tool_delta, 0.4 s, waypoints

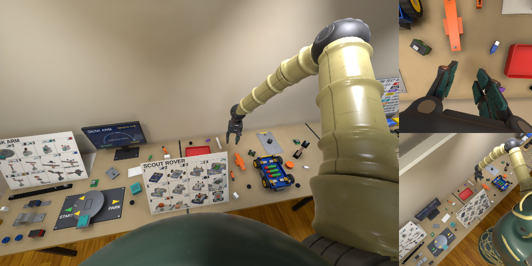R 212 787 663, 1 100 -1, -99 1 15, 44. Base. Camera 1674, 0 74 68, 100 0 0

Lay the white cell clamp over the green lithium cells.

R449582558499499458500 B500500500
